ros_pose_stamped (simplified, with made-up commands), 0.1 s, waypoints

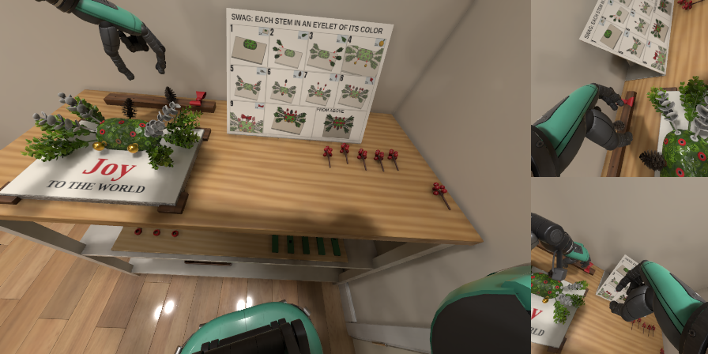R 522 74 1196, 9 -2 -100, 93 -35 9, 10, tips 15 29 124, 15 65 125, 6 44 74, -10 40 66, -21 39 59. L 714 138 964, 14 0 -99, -41 91 -6, 52, tips 15 -13 124, 24 -80 125, 6 -81 125, -10 -40 66, -22 -39 59. Base. Head -14 36. Camera 204 -21 1157, 59 -20 -79, -23 -97 7
right_pose: {position: {x: 0.5221, y: 0.0739, z: 1.1960}, orientation: {x: 0.821, y: 0.568, z: 0.031, w: 0.034}}
right_gripper: {position: 0.0105}
right_thumb: {thumb_x: 0.0149, thumb_y: 0.0287, thumb_z: 0.1243}
right_index: {index_x: 0.0152, index_y: 0.0646, index_z: 0.1254}
right_middle: {middle_x: 0.0062, middle_y: 0.0437, middle_z: 0.0742}
right_ring: {ring_x: -0.0097, ring_y: 0.0403, ring_z: 0.0658}
right_little: {little_x: -0.0215, little_y: 0.0393, little_z: 0.0593}
left_pose: {position: {x: 0.7144, y: 0.1379, z: 0.9636}, orientation: {x: -0.213, y: 0.975, z: -0.013, w: 0.068}}
left_gripper: {position: 0.0520}
left_thumb: {thumb_x: 0.0147, thumb_y: -0.0133, thumb_z: 0.1243}
left_index: {index_x: 0.0240, index_y: -0.0801, index_z: 0.1252}
left_middle: {middle_x: 0.0059, middle_y: -0.0806, middle_z: 0.1253}
left_ring: {ring_x: -0.0097, ring_y: -0.0401, ring_z: 0.0656}
left_little: {little_x: -0.0216, little_y: -0.0392, little_z: 0.0590}
base: {forward: 0.0000, left: 0.0000, turn_left: 0.000}
head: {pan: -0.246, tilt: 0.629}

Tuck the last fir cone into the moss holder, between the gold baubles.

right_pose: {position: {x: 0.5225, y: 0.0736, z: 1.1962}, orientation: {x: 0.821, y: 0.569, z: 0.032, w: 0.034}}
right_gripper: {position: 0.0106}
right_thumb: {thumb_x: 0.0150, thumb_y: 0.0286, thumb_z: 0.1243}
right_index: {index_x: 0.0146, index_y: 0.0648, index_z: 0.1254}
right_middle: {middle_x: 0.0058, middle_y: 0.0437, middle_z: 0.0731}
right_ring: {ring_x: -0.0098, ring_y: 0.0404, ring_z: 0.0650}
right_little: {little_x: -0.0213, little_y: 0.0394, little_z: 0.0594}
left_pose: {position: {x: 0.7447, y: 0.1256, z: 0.9410}, orientation: {x: -0.274, y: 0.949, z: 0.026, w: 0.151}}
left_thumb: {thumb_x: 0.0148, thumb_y: -0.0139, thumb_z: 0.1243}
left_index: {index_x: 0.0240, index_y: -0.0804, index_z: 0.1252}
left_middle: {middle_x: 0.0059, middle_y: -0.0807, middle_z: 0.1253}
left_ring: {ring_x: -0.0097, ring_y: -0.0404, ring_z: 0.0651}
left_little: {little_x: -0.0213, little_y: -0.0392, little_z: 0.0587}
base: {forward: -0.0004, left: 0.0005, turn_left: 0.000}
head: {pan: -0.264, tilt: 0.629}
